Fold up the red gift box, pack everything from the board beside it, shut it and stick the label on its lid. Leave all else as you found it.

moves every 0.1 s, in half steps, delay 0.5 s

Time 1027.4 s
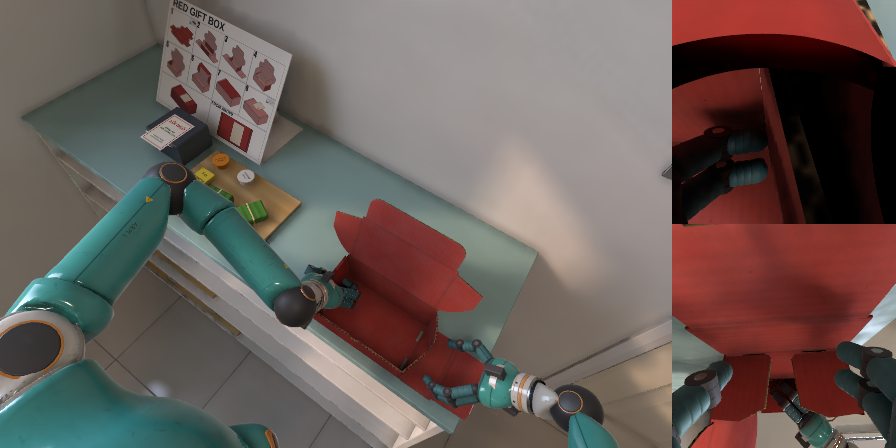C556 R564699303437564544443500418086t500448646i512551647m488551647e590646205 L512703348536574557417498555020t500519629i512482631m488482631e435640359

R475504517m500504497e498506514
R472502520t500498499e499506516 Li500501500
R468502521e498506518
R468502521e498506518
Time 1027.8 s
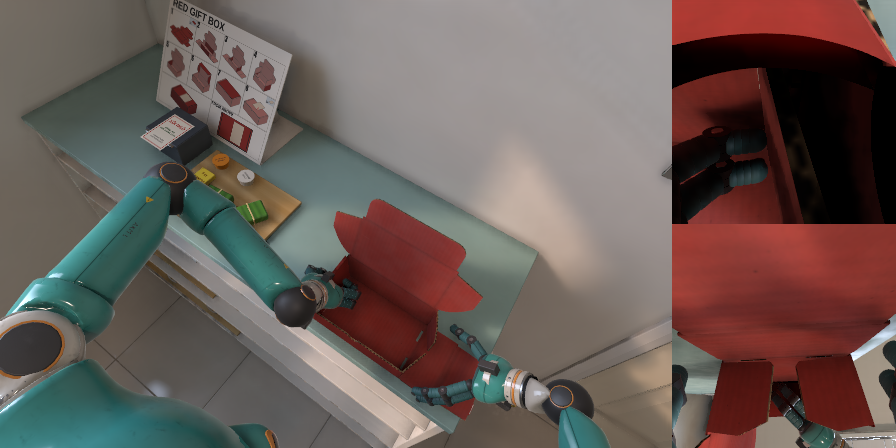C556 R563701305436563544443500418126t500415640i512583641m488583641e590650206 L512703348536574557417498555020t500519630i512481631m488482631e435641359

R470500522e498504518
R473502518e499506516 Li500502500
Re499502508
R497500503
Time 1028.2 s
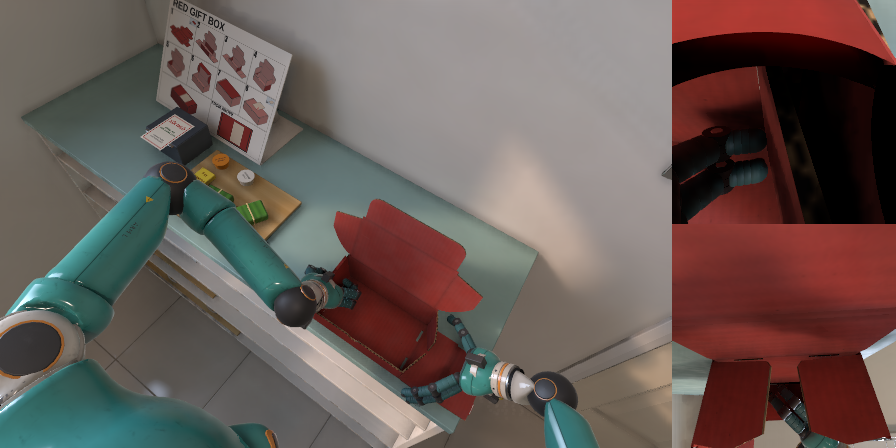C556 R558702308436564544443500418126t500405632i512594634m488594634e589651209 L512703348536574557417498555020t500519630i512481630m488482631e435640359

hold
Li500501499
hold
hold
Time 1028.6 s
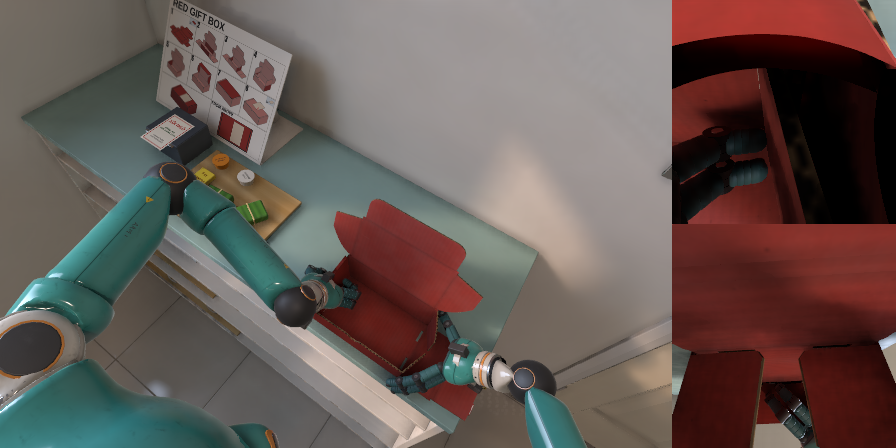C556 R551702313436564544443500418126t500405632i512594634m488594634e589652213 L512703348536574557417498555020t500519630i512481631m488482631e435640359

R500498500
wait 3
R501498498t500507505i500494504m500494504
Rt500513510i500488509m500488509 Lt500499499
R500498500t500513509i500488508
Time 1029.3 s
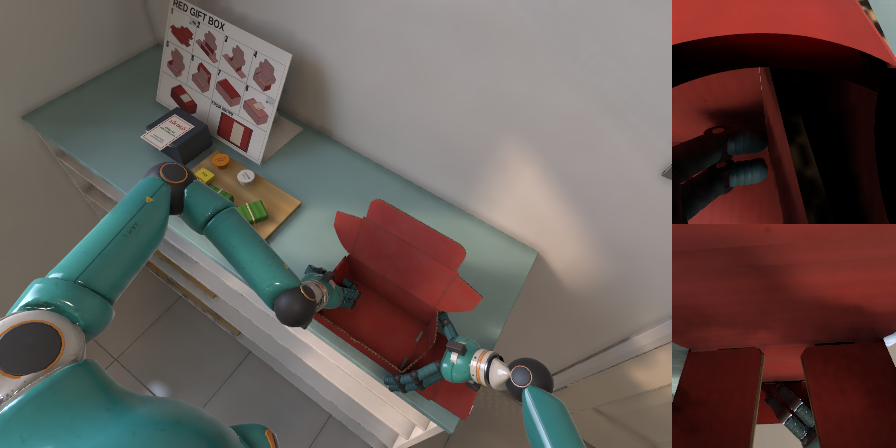C556 R551702313436564544443500418126t500405632i512594634m488594634e589652214 L512703348536574557417498555020t500519630i512482631m488482631e435640359

R502498501t500513508i500487508m500499500
R501498503t500503501i500497501m500495502
R499498502t500513505i500491503m500486506
Rt500525507i500482505m500475510
R500496500t500532508i500476507m500471510
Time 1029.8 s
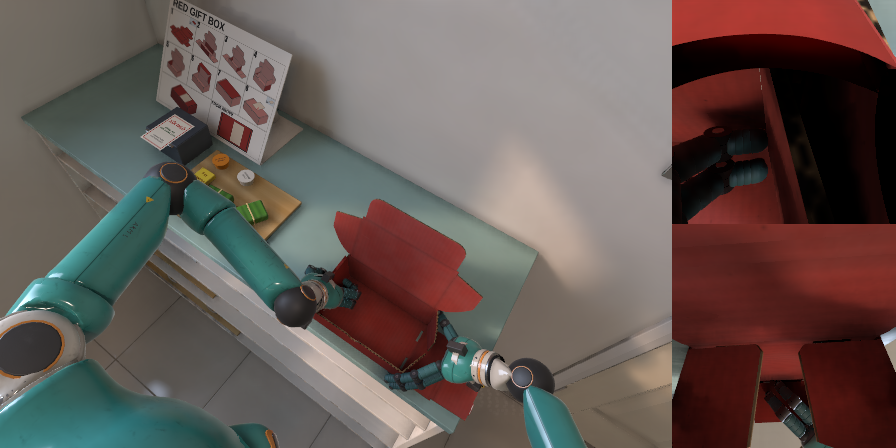C556 R551702313436564544443500418126t500413638i512587639m488589638e589652213 L512703348536574557417498555020t500519630i512482630m488482631e435640359

Rt500527506i500477506m500478507
R498498499t500529507i500473508m500476508
R497498501t500522506i500480507m500482507
R497498501t500516505i500486506m500488506
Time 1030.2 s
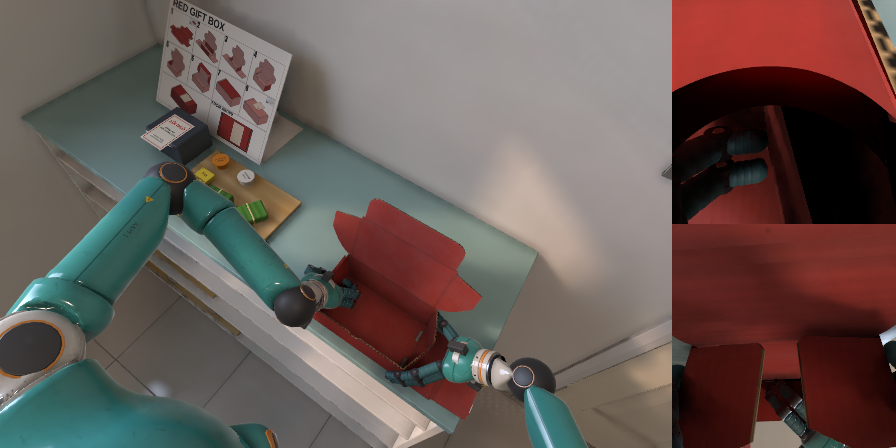C556 R551701313436564544443500418126t500420642i512579643m488584640e589652213 L512703348536574557417498555020t500520629i512482630m488482631e434640359

R499496502t500510504i500490504m500492504 Lt500497499i500500501
Rt500507503i500492503m500494503
R497498501t500506502i500493503m500494503
Rt500506502m500495503
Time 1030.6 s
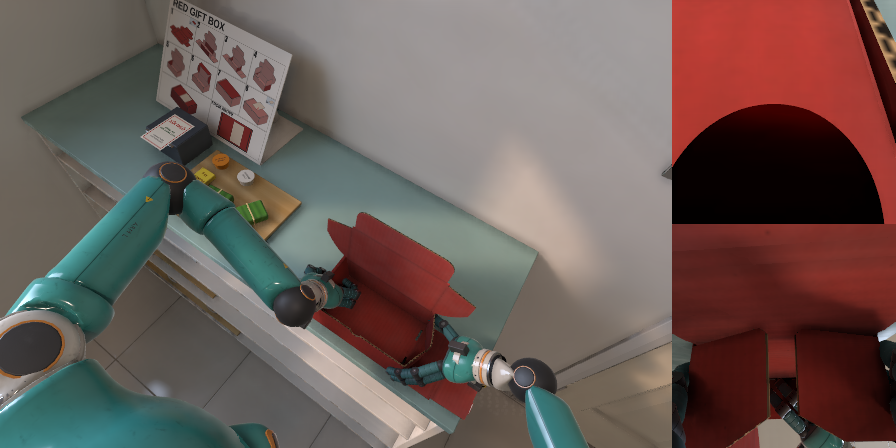C556 R551701312436563544443500418126t500427645i512574645m488575644e589651213 L512703348536574557417498555021t500520629i512482630m488482631e434640359

hold
Rt500508503i500491503m500492503 Li500500499
Rt500506503i500493503m500493503 Lt500498499i500501499m500504500
Rt500504502i500494502m500495502 L500500500t500499500m500505500
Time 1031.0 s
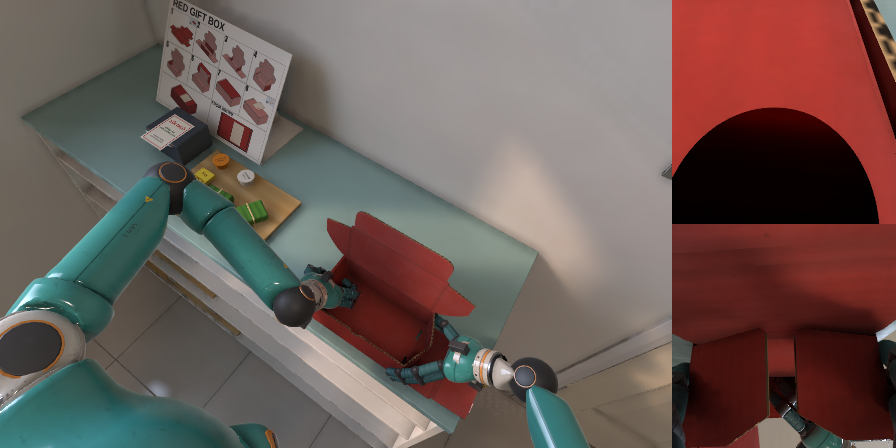C556 R551700312436564544443500418126t500425645i512575646m488578644e589651213 L512703348536574557417498555021t500520630i512482631m488482631e434640359

L499498502m500505500
Rt500508503i500492502m500494502 L497498503m500505500
Rt500510504i500491503m500493503 L497500503m500501500
L497504503t500492496i500506498m500505497
Rm500495502 L497504503t500485491i500511494m500510493
Rt500509503i500491503 L497504501t500481488i500514492m500515491
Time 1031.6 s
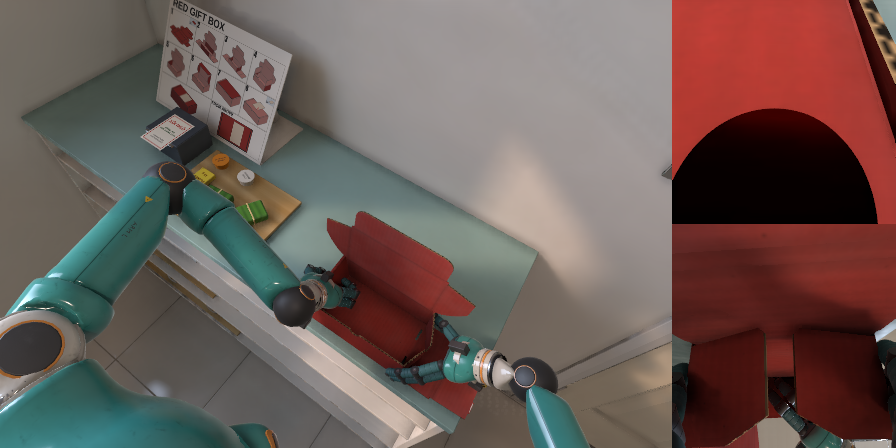C556 R551700312436564544443499418126t500423645i512574646m488578644e589651213 L512703348536574557417498555019t500520630i512482631m488485631e434640359

Rt500508503 Li500510495m500512493
L501504498t500483489i500508497m500511495
Rt500509503i500489504 Lt500482489i500507498
Rm500494503 Lm500511495
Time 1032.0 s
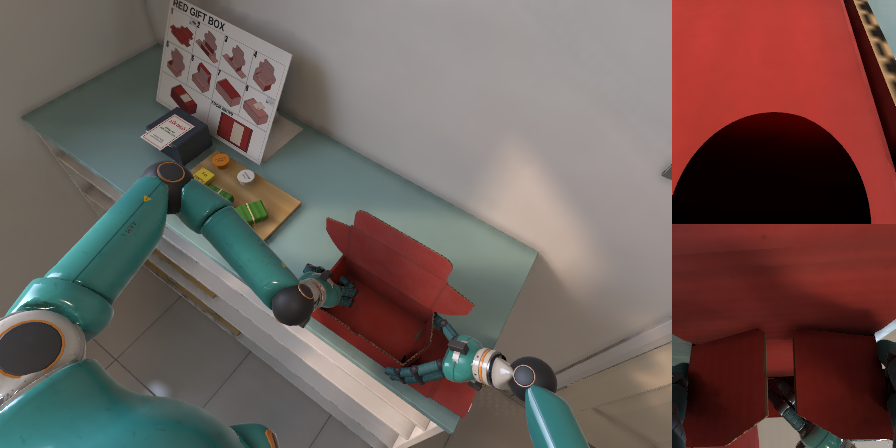C556 R551700313436564544443500418126t500424645i512574646m488578645e589651213 L512703349536574557417498555014t500518629i512485630m488488630e433640359

R501500503i500488504 Li500508497
Rt500506503i500491503m500496502
R498502506501500503500t500502501i500497501m500498501
R496506507t500499500i500501500m500500499
R496504505501500503500t500498499i500502499m500501499
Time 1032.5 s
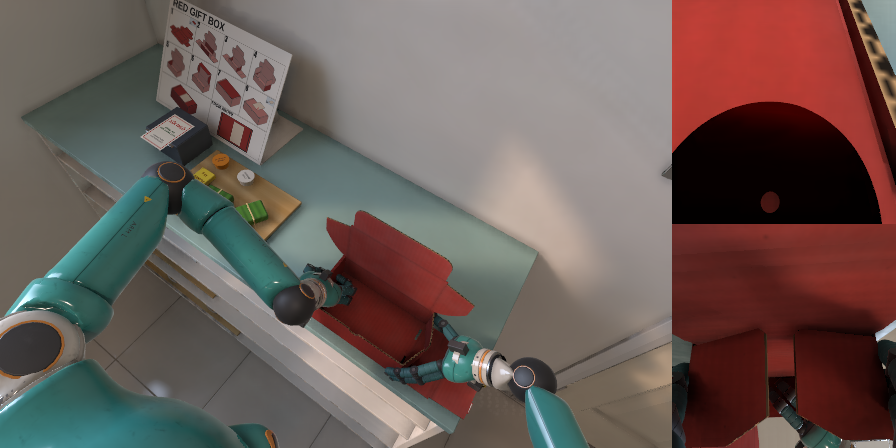C556 R551700312437564544443500418126t500424645i512574646m488578644e589651213 L511703349535574558416497554004t500514629i512493626m488493628e434640359

R499500502t500497498i500503498m500502498
R505498497502500501500t500496498i500503498m500503498
R514494490500500500500t500489492i500513491m500512491
R531472475496500494500t500490493i500510493m500511492
R549446459491500489500t500493495i500507495m500506496e513440466
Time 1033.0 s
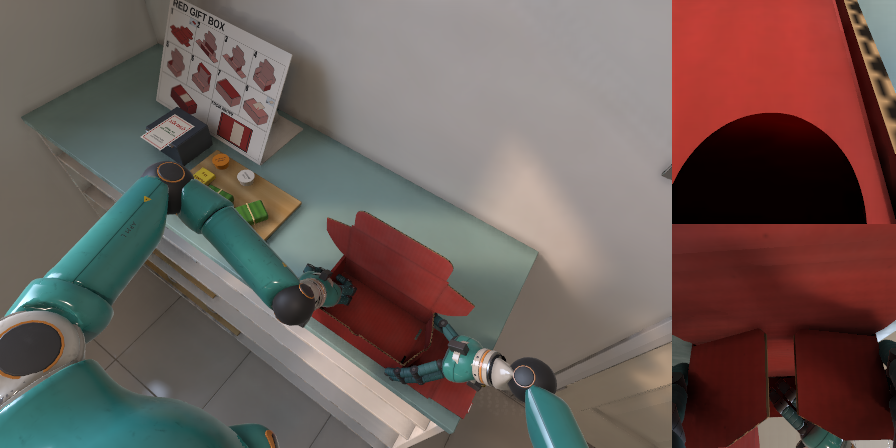C556 R551700313436563544443499418126t500423645i512575646m488579644e589652213 L511703349535574558416497554004t500514629i512493626m488493629e434640359

R552434452490500486500m500499501e512428462
R545440452490500486500
R527464469492498491500
R509486490 Lt500482487i500508495m500511495
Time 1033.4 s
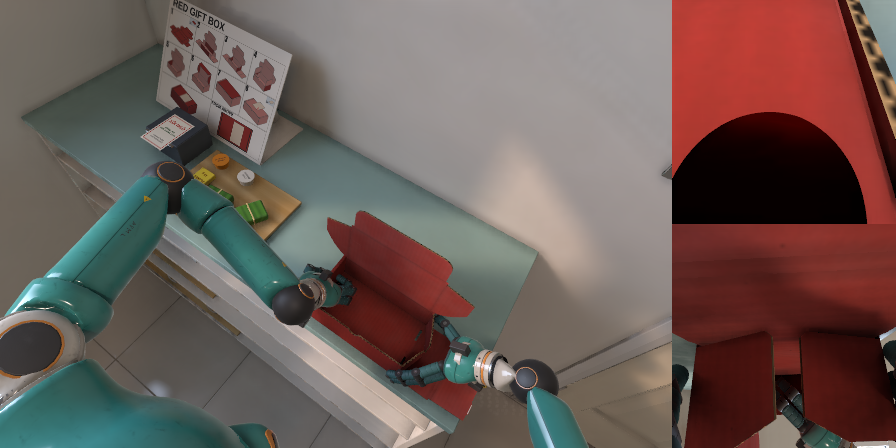C556 R552700312436562545443500418126t500418642i512581642m488584640e589652212 L511703349535574557416498555004t500514629i512493627m488493629e433640359

R501500503500500500500
hold
hold
R500500500
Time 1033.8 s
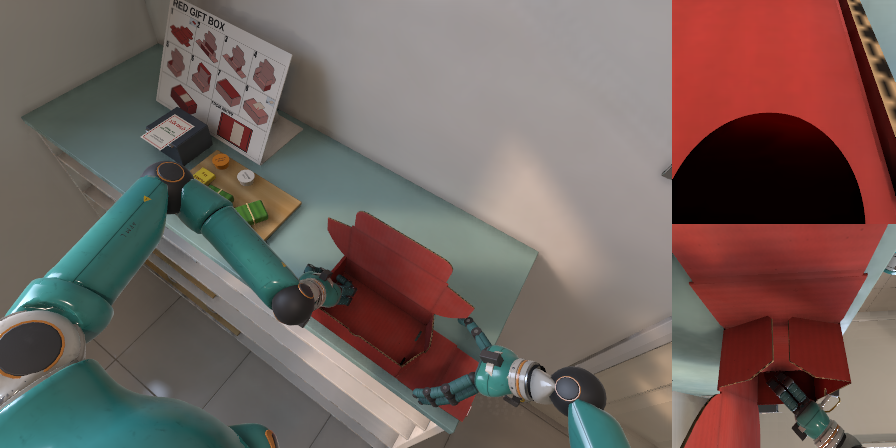C556 R561689303441570541442500418126t500411636i512588638m488590636e591639204 L511703349536574557417498555004t500514629i512493627m488493629e433640359

Rt500502502i500498502m500498502
Rt500507505i500494505m500493505
Rt500511507i500489507m500489507
Rt500512507i500488507m500488507
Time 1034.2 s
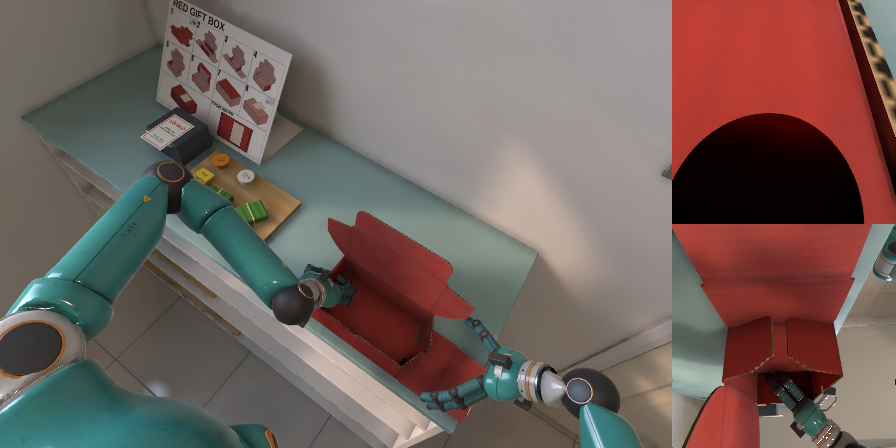C556 R563686301443572540443500418126t500411636i512588638m488588637e591637204 L511703349536574557417498555004t500514629i512493627m488493629e433640359

Ri500491505
Li500509494m500510495
hold
Rm500499501
R500498500498502499500t500504500i500495500m500494500
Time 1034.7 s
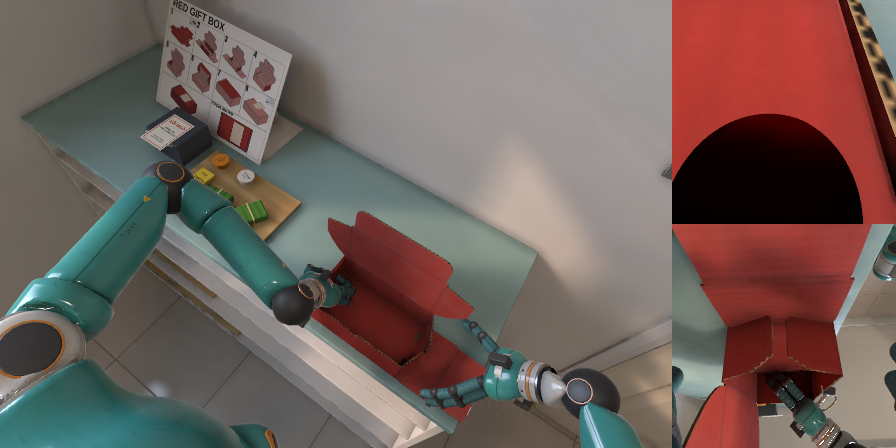C556 R563686301443572540443500418126t500419642i512581643m488581643e591637204 L511703349536574557417498555004t500514629i512493627m488493629e433640359

R494490500490514497500t500505500i500495500m500494500
R489480501480528496500i500495500m500495500
R487474502477534494500t500504500i500495500m500495500
R485474499475536494500t500504500i500495500m500495500
R485474501475536494500i500495500m500495500
